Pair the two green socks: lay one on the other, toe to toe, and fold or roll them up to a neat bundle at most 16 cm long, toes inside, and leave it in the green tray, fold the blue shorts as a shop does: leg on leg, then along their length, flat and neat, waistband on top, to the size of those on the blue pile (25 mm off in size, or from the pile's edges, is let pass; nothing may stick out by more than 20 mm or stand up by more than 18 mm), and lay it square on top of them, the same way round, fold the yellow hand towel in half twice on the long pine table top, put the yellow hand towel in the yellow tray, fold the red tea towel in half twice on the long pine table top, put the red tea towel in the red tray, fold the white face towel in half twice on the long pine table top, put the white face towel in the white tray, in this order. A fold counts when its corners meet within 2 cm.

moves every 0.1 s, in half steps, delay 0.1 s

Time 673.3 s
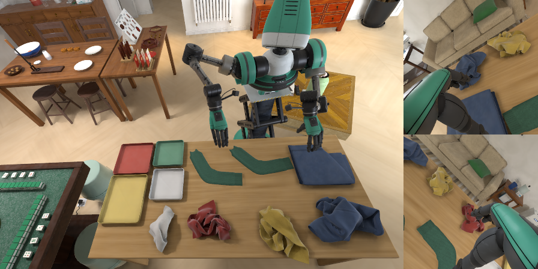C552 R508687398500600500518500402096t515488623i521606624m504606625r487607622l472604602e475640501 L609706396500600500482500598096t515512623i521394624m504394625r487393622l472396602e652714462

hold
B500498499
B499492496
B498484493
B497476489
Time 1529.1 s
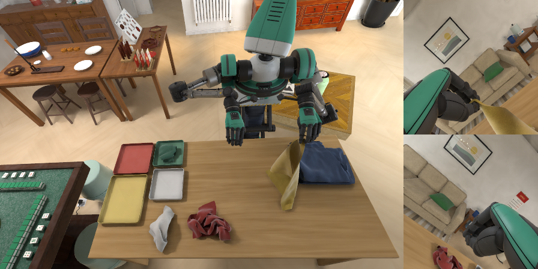C552 R525675376500587450506450413000t514545622i521550625m504547623r488551622l473553609e453671465 L592675375500586450515550585000t517462625i524450626m504449626r487453622l472452610e652707437

hold
hold
hold
hold
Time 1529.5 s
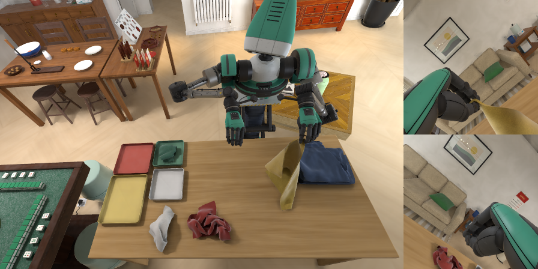C552 R525675376500587450506450414000t514545622i521550625m504547623r488551622l473553609e453671465 L592675375500586450515550585000t517462625i524450626m504449626r487453622l472452610e652707437

hold
hold
hold
hold
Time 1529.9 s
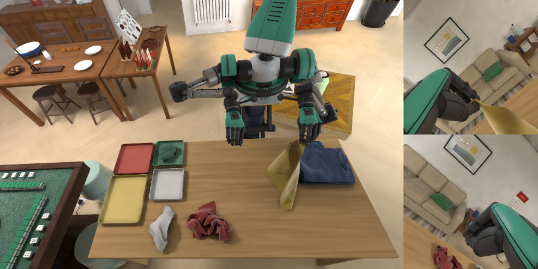C552 R525675376500587450506450413000t514545622i521550625m504547623r488551622l473553609e453671465 L592675375500586450515550585000t517462625i524450626m504449626r487453622l472452610e652707437

hold
hold
hold
hold
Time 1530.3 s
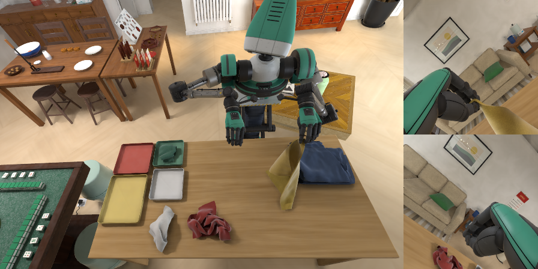C552 R525675376500587450506450413000t514545622i521550625m504547623r488551622l473553609e453671465 L592675375500586450515550585000t517462625i524450626m504449626r487453622l472452610e652707437

hold
hold
hold
hold
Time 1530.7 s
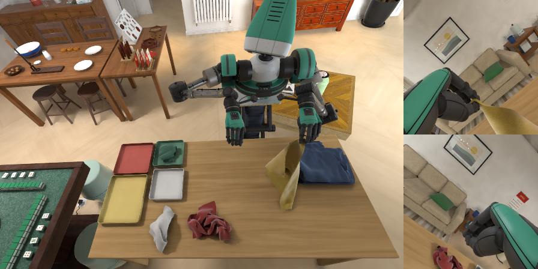C552 R525675376500587450506450413000t514545622i521550625m504547623r488551622l473553609e453671465 L592675375500586450515550585000t517462625i524450626m504449626r487453622l472452610e652707437

hold
hold
hold
hold
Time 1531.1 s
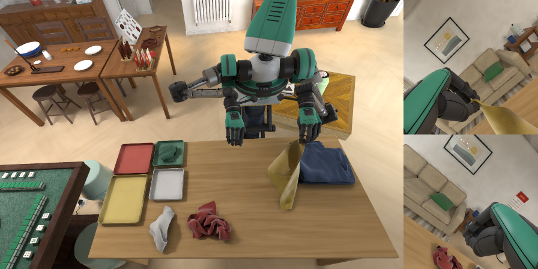C552 R525675376500587450506450413000t514545622i521550625m504547623r488551622l473553609e453671465 L592675375500586450515550585000t517462625i524450626m504449626r487453622l472452610e652707437

hold
hold
hold
hold
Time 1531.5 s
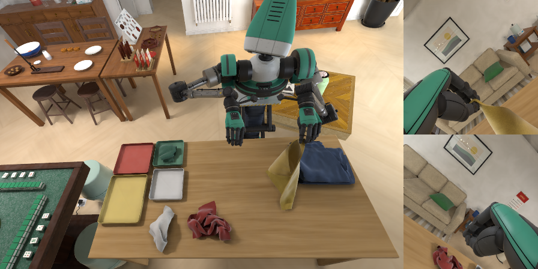C552 R525675376500587450506450413000t514545622i521550625m504547623r488551622l473553609e453671465 L592675375500586450515550585000t517462625i524450626m504449626r487453622l472452610e652707437

hold
hold
hold
hold
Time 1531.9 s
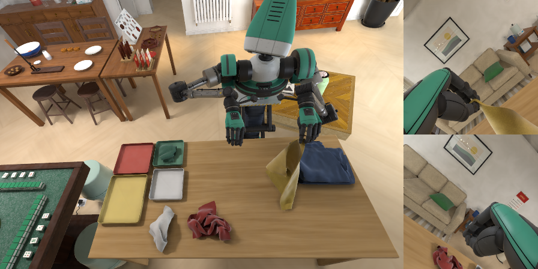C552 R525675376500587450506450413000t514545622i521550625m504547623r488551622l473553609e453671465 L592675375500586450515550585000t517462625i524450626m504449626r487453622l472452610e652707437

hold
hold
hold
hold
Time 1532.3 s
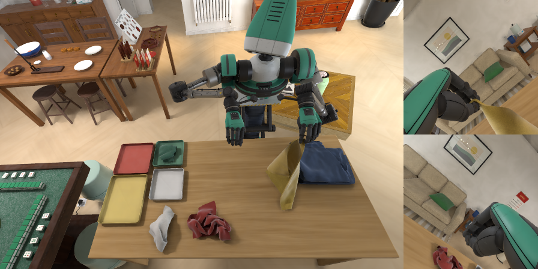C552 R525675376500587450506450413000t514545622i521550625m504547623r488551622l473553609e453671465 L592675375500586450515550585000t517462625i524450626m504449626r487453622l472452610e652707437

hold
hold
hold
hold
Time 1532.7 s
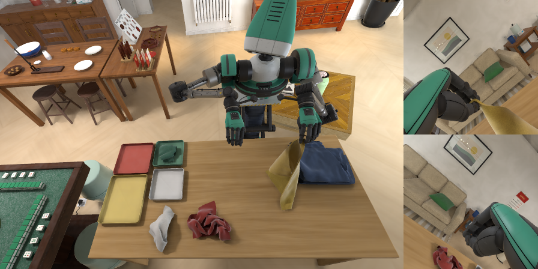C552 R525675376500587450506450413000t514545622i521550625m504547623r488551622l473553609e453671465 L592675375500586450515550585000t517462625i524450626m504449626r487453622l472452610e652707437

hold
hold
hold
hold
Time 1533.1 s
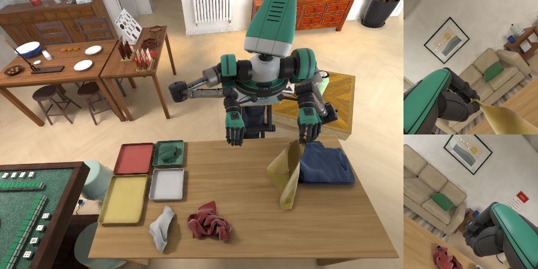C552 R525675376500587450506450413000t514545622i521550625m504547623r488551622l473553609e453671465 L592675375500586450515550585000t517462625i524450626m504449626r487453622l472452610e652707437

hold
hold
hold
hold
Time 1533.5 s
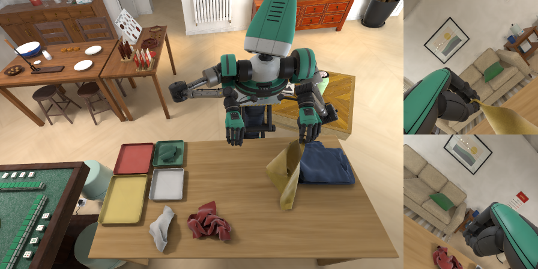C552 R525675376500587450506450413000t514545622i521550625m504547623r488551622l473553609e453671465 L592675375500586450515550585000t517462625i524450626m504449626r487453622l472452610e652707437

hold
hold
R501504502 L500498500500502500500
R501510504501498497500t502501499i500499499m500507501r499507501l498506501 L500498500502506499500
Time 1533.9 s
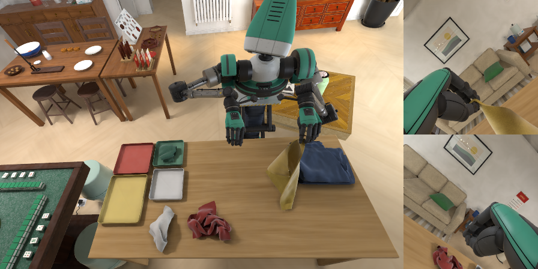C552 R525675376500587450506450414000t514545622i521550625m504547623r488551622l473553609e453671465 L592675375499586450515550585000t517462625i524450626m504449626r487453622l472452610e652707437

R504522505504496492500t502483503i501516501m498522504r500515501l498518501 L501498502502514499500
R504532505507494489500t501471503i501525500m500529502r500526500l499523501e491500521 L499498503503520501500
R507544508510492486500t501471503i500525500m501521501r501520499l501521499 L499496503504524500500
R508550510509490484500i499517499m501515499r501511499 L499496503504528499500
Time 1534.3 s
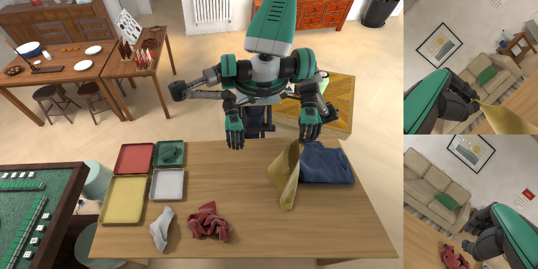C552 R526680377506588453506453412027t515526624i522568626m503570626r487570623l471572611e452672467 L592675375494587452525548584000t517462625i524450626m504449626r487453622l472452610e653708438

R509558512510488481500r500506499l501507499 L499498503504530499500
R508556510510490481500 L499496503504530500500
R507556508510490481500 L499494503504532500500
R509556507510490481500 L498496501504532500500
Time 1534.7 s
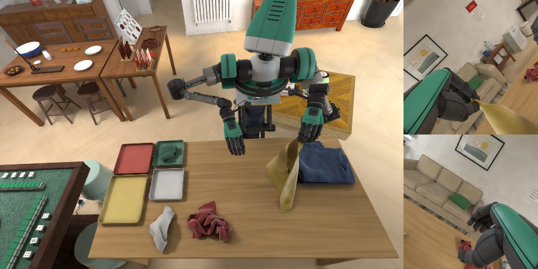C552 R528693380521589461507458409050t515514625i521579625m504580626r488579621l472582610e450673473 L591674376485589457543545578000t517462625i524450626m504449626r487453622l472452610e656708440

R508554510511490483500 L498496501506530500500
R509554512509488484500 L499496503506530500500
R508554510508488482500 L498494501504532500500
R507556508510490481500 L498496501504532499500
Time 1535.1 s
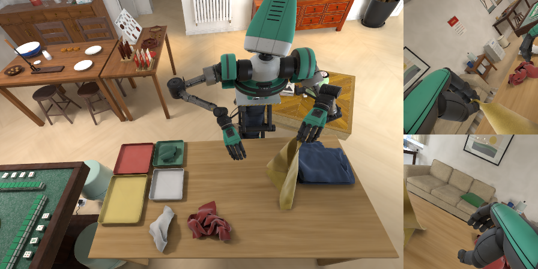C552 R531705382536588469510464407051t515514625i521579625m504580626r487580621l472582610e449675477 L590674377476591465560542568000t517462625i524450626m504449626r487453622l472452610e657707440

R507556508510490481500 L498496501504530499500
R508556510510490481500 L498496501506530500500
R508556510511490483500 L498496501506530500500
R509556507509490484500 L498496501504530500500
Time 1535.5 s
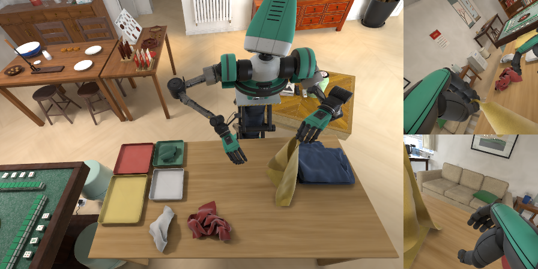C552 R533717384549584479512469406051t515514625i521579625m504580626r487580621l472582610e448677479 L589673377470592475575539554000t517462625i524450626m504449626r487453622l472452610e657705438

R509548507507492485500 L498498501504526500500
R507538506506494487500 L498498501504522499500
R504528505505494492500 L498498501502516499500
R503516503505496496500 L500498500502510499500
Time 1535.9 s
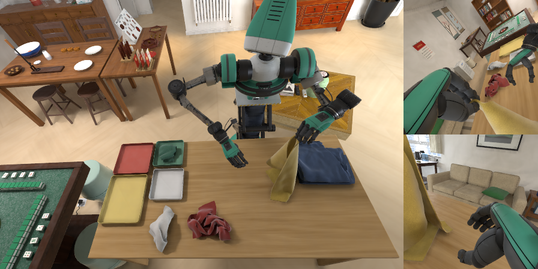C552 R535726386559580486515473405051t515514625i521579625m504580626r487580621l472582610e449679479 L589673377466593483583538540000t517462625i524450626m504449626r487453622l472452610e655703436

R501506502
R501502502500500500500
hold
hold
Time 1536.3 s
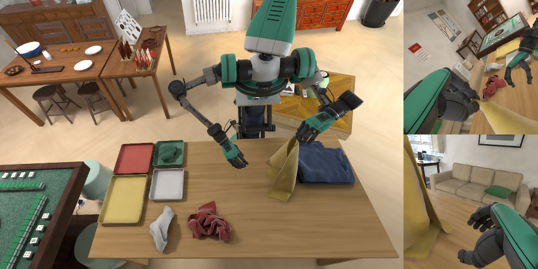C552 R535728386560579488515474405051t515514625i521579625m504580626r487580621l472582610e449680478 L589673377466593485585537538000t517462625i524450626m504449626r487453622l472452610e654702435

R500498500
hold
hold
hold
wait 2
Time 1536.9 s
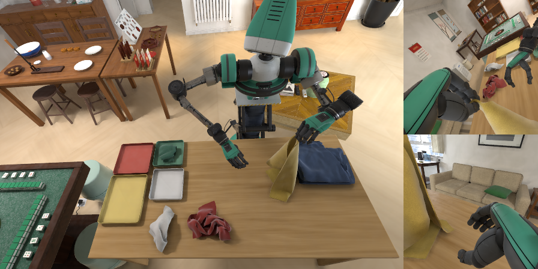C552 R535728386560579488515474405051t515514625i521579625m504580626r487580621l472582610e449680478 L589673377466593484585537538000t517462625i524450626m504449626r487453622l472452610e655702435

hold
hold
B494498500
B481495502
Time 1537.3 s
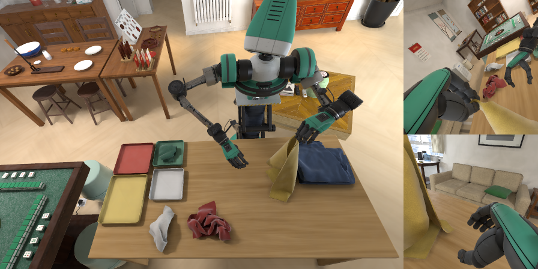C552 R535728386560579488515474405051t515514625i521579625m504580626r487580621l472582610e449680478 L589673377466593484585537538000t517462625i524450626m504449626r487453622l472452610e655702435

B468491503
B464490503
B470491502
B484495501
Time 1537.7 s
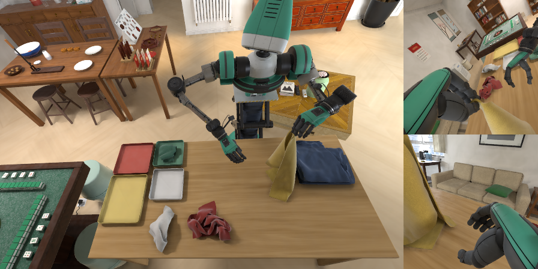C552 R533728397560579489516474405051t515514625i521579625m504580626r487580621l472582610e446680489 L587673389466593484584537539000t516462625i524450626m504449626r487453622l472452610e652702447

hold
hold
hold
hold
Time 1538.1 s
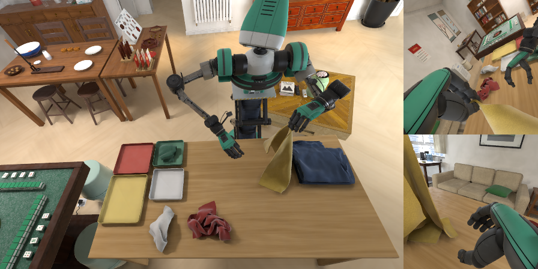C552 R532728400560579489516474405051t515514625i521579625m504580626r487580621l472582610e445680493 L586673392466593484584537539000t516462625i524450626m504449626r487453622l472452610e651702451

hold
hold
hold
hold
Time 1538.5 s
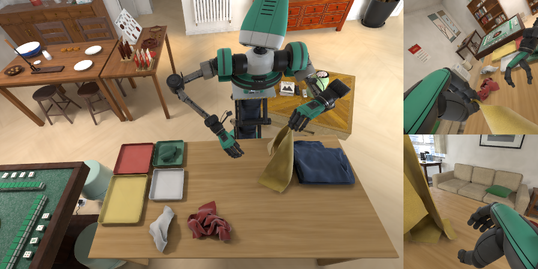C552 R532727402560579488516474405051t515514625i521579625m504580626r487580621l472582610e445680493 L586672394466593484584537539000t516462625i524450626m504449626r487453622l472452610e651702451

hold
hold
hold
R504502492500500504500 L502504506500498500500
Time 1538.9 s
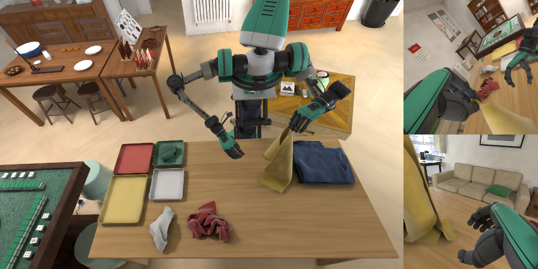C552 R532728401560579489516474405051t515514625i521579625m504580626r487580621l472582610e445680492 L586673392466593484584537539000t516462625i524450626m504449626r487453622l472452610e651702451

R507508478501502508500 L507512506500496500500
R514514458502504516500 L512520510500492500500
R520520444503506525500 L515530518502488499500
R525524429503508531500 L519542527502486499500
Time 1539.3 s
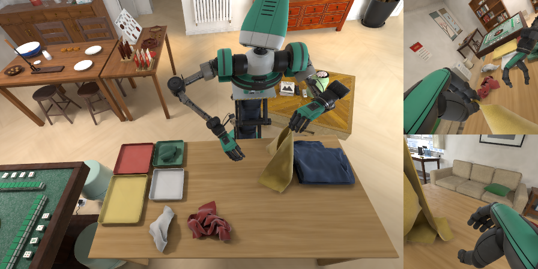C552 R533730396555583489517476404051t515514625i521579625m504580626r487580621l472582610e447683488 L587675394467593483583537541000t516462625i524450626m504449626r487453622l472452610e653704453

R528526419503508535500 L522552530502484499500
R528526421503508535500 L523556532502482499500
R527524430503506531500 L521558533501482497500
R522518445501506525500e553504442 L518560532501482497500
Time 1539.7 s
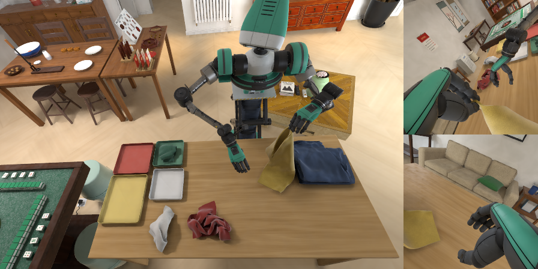C552 R538736380533594489517483403051t515514625i521579625m504580626r487580621l472582610e458689471 L592686400469593480577537552000t516462625i524450626m504449626r487453622l472452610e659713463

R515514460501504519500 L516562530501484497500
R507508478500502511500 L514566531503484497500
R504504492 L513568529504484494500e514534565
L513570529506484493500e509530565
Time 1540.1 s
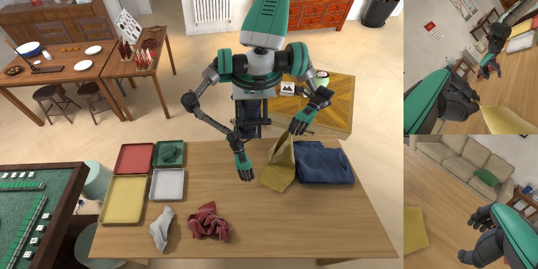C552 R541739371520597490516487402051t515514625i521579625m504580626r487580621l472582610e467690461 L595699406474594477571535561000t516462625i524450626m504449626r487453622l472452610e664721477

R500500500498502501500 L511574530508484493500e511524564
R500500500 L510576528508484493500e512518562
L510576528509486490500e508516557
L510578526511486489500
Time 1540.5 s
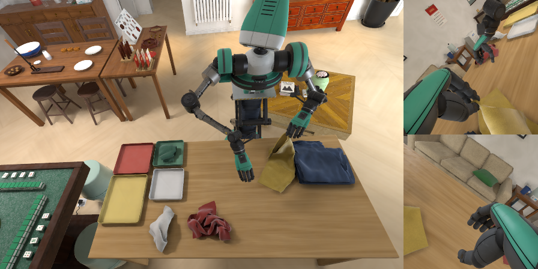C552 R541739371519598489516486402051t515514625i521579625m504580626r487580621l472582610e468690461 L598715412481596479564528571000t516462625i524450626m504449626r487453622l472452610e666726491

L507578525512486491500
L507578523510488492500
L505578524508490493500i496513495
L505578524507490495500
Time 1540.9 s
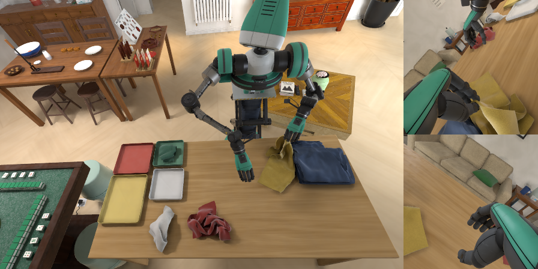C552 R541739371519598489516486402051t515514625i521579625m504580626r487580621l472582610e468690461 L600732418489598485559519579000t516462625i524450626m504449626r487453622l472452610e667728502

L505576524507492495500
L502578523507492495500
L503576518505492496500
L502568516505494496500
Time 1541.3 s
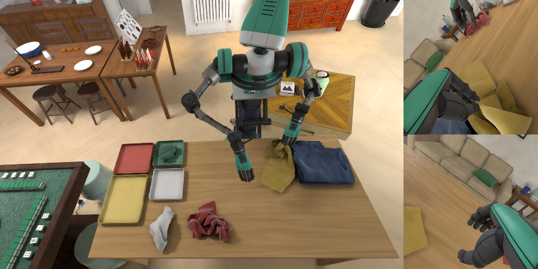C552 R541739371519598489516486402051t515514625i521579625m504580626r487580621l472582610e468690461 L602749423493599490554512583000t516463625i523451625m504449626r487453622l472452610e666729512

L501556515
L500538511502498499500
L500524506502498499500
hold
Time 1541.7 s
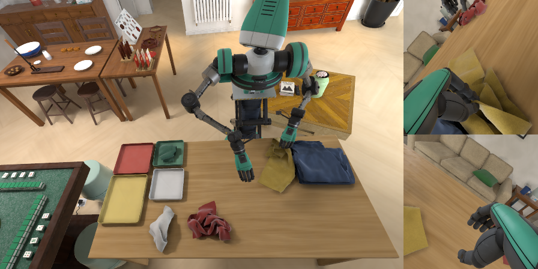C552 R541739371519598489516486402051t515514625i521579625m504580626r487580621l472582610e468690461 L602761426495600492551509585000t516463625i523451625m504449626r487453622l472452610e665730518

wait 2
L500500500
Ll500499500
Lt501487495i498503498m500499498r500493501l499494501
Lt499506499i499488501m500484500r499483501l498480501
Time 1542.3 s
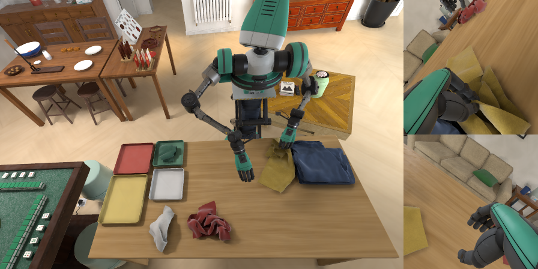C552 R541739371519598489516486402051t515514625i521579625m504580626r487580621l472582610e468690461 L602762426496600492551509586000t516463625i523451625m504449626r487453622l472451610e665730518

Lt499519500i499478501m500478501r499475500l500474500
Lt500522500i499478500m500483499r500481500l501480499
Lt500517500i498482499m500487499r501491499
Li499491499r501493499l501494499
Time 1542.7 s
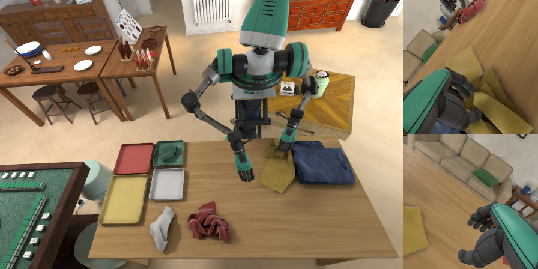C552 R541739371519598489516486402051t515514625i521579625m504580626r487580621l472582610e468690461 L602762426496600492551509586035t515479625i522429626m504429626r487429622l472426610e665730518

Lt500502500
Li500499500
Lt500499500
Lt500499500
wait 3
L497494499500498500500
